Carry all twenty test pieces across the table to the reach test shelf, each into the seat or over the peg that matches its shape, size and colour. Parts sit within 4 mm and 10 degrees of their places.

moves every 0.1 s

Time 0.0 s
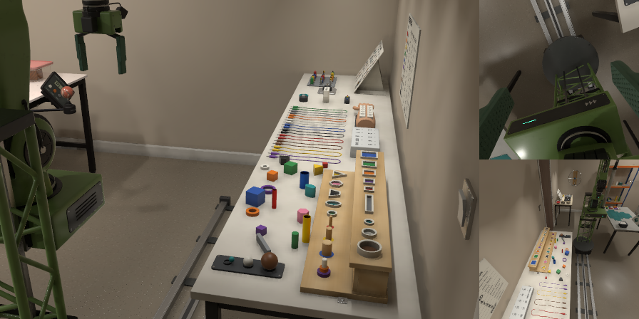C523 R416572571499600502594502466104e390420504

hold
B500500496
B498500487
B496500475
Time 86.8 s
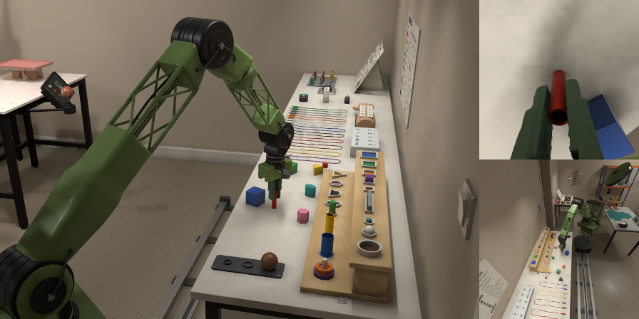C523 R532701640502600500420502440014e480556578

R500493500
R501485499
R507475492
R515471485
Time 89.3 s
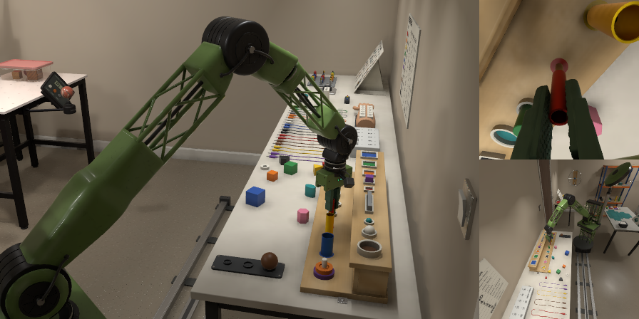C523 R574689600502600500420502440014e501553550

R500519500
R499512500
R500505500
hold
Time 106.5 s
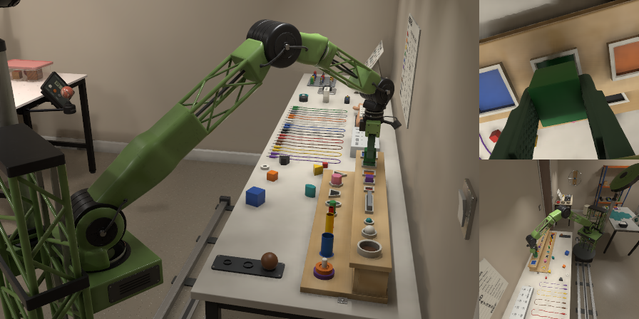C523 R617673669502600502477502403039e528563615

R501511500
R500508500
R500506500
R500505500
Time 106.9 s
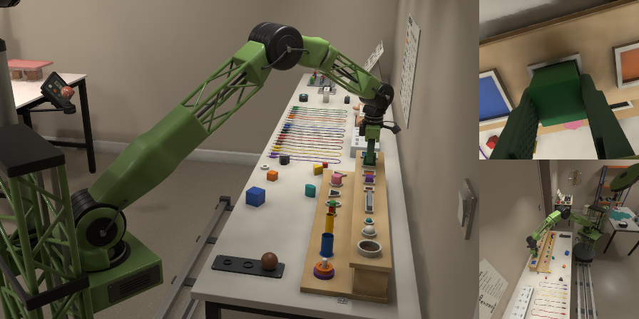C523 R618677669502600501477502403039e529564615

hold
hold
hold
R500500500500500500514
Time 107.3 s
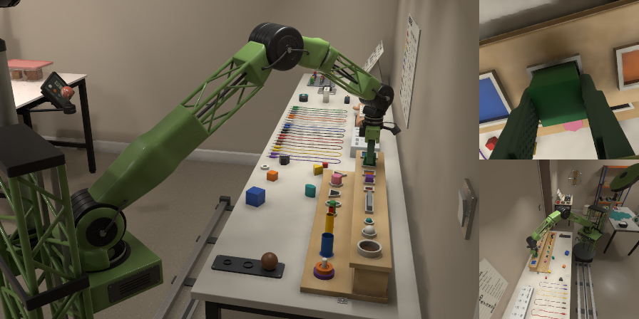C523 R618677669502600502477502403039e529565615

R500500500500500500510
hold
hold
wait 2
R500493500
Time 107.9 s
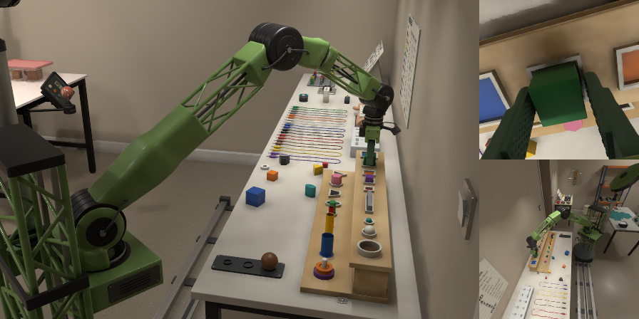C523 R618677669502600501477502403049e529565615

R499485501
R497476504
R495472509500499500494
R490479521500498500500
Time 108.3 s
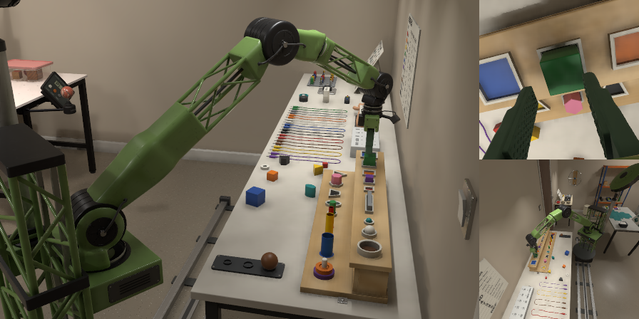C523 R616666672502600502478502403043e526561615

R484492533500497501490
R480505541500496501500
R479511542500496500500
R479517542500495500500
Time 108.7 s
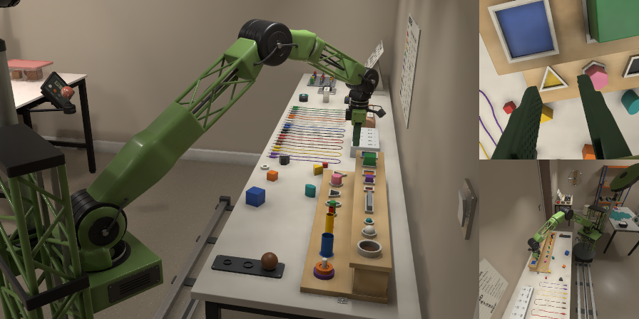C523 R607669690502600502484502401036e522563624

R480520541500495500500
R480521540500495500500
R480522541500495500503
R481523540500495500503
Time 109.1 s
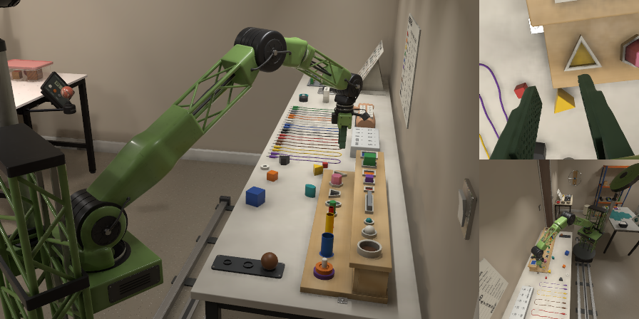C523 R598678708501600501491501400039e519571637

R481526538500495500497
R482528537501496500500
R483529535501496500500
R486529528500496500500
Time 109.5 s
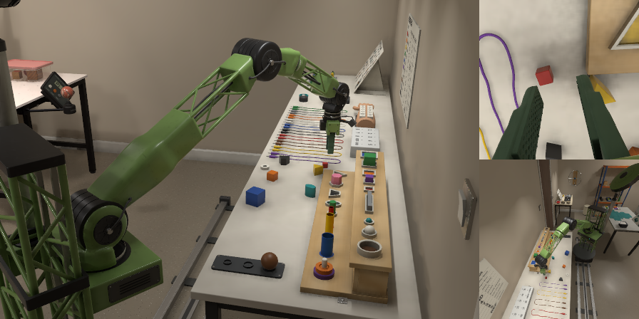C523 R591691723501600501498501400035e516581648

R490528520
R495521511
R499514504
R500506500
